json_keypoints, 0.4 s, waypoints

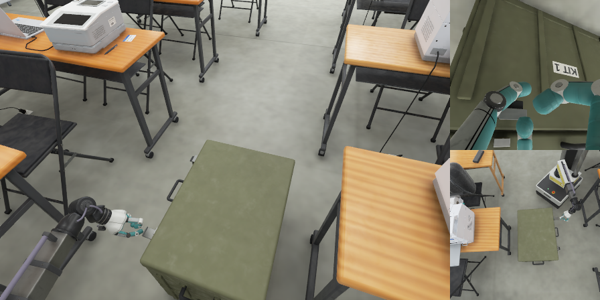R 535 408 383, 54 -25 -80, 71 65 28, 10, tips 0 0 147, 17 9 109, -17 9 108. Camera 690 -159 1352, 27 62 -74, 90 -43 -4
{"arm": {"points": [470.0, 437.7, 479.4, 524.5, 398.4, 378.9, 545.6, 417.7, 387.2], "thumb": [0.0, 0.5, 146.7], "index": [16.6, 9.3, 108.6], "middle": [-16.7, 9.3, 107.8]}}

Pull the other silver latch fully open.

{"arm": {"points": [505.2, 519.6, 494.7, 575.4, 468.7, 410.4, 591.8, 493.2, 414.4], "thumb": [0.0, 0.6, 146.4], "index": [16.4, 9.3, 108.9], "middle": [-16.8, 9.3, 107.8]}}
